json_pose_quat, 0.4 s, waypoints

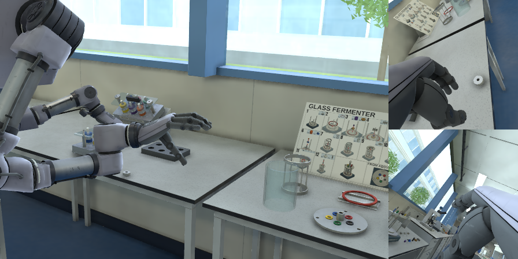R 323 -378 1103, 61 -62 -50, 35 -35 87, 96, tips 15 -12 123, 26 105 124, 5 106 125, -16 106 122, -40 102 103. L 421 261 903, 0 0 -100, -77 64 0, 40, tips 15 -19 125, 23 -74 125, 5 -74 126, -11 -40 66, -27 -38 60. Base. Camera -313 -1175 1425, 60 75 -27, 79 -62 3
{"right": {"position": [0.323, -0.378, 1.103], "rotation": [0.463, 0.800, 0.329, 0.190], "gripper": 0.096, "thumb": [0.015, -0.012, 0.123], "index": [0.026, 0.105, 0.124], "middle": [0.005, 0.106, 0.125], "ring": [-0.016, 0.106, 0.122], "little": [-0.040, 0.102, 0.103]}, "left": {"position": [0.421, 0.261, 0.903], "rotation": [0.000, -0.423, 0.906, 0.000], "gripper": 0.040, "thumb": [0.015, -0.019, 0.125], "index": [0.023, -0.074, 0.125], "middle": [0.005, -0.074, 0.126], "ring": [-0.011, -0.040, 0.066], "little": [-0.027, -0.038, 0.060]}, "base": [0.000, 0.000, 0.000]}

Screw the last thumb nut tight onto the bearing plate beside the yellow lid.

{"right": {"position": [0.323, -0.379, 1.103], "rotation": [0.463, 0.801, 0.330, 0.190]}, "left": {"position": [0.437, 0.186, 0.839], "rotation": [-0.001, -0.382, 0.924, -0.001]}}
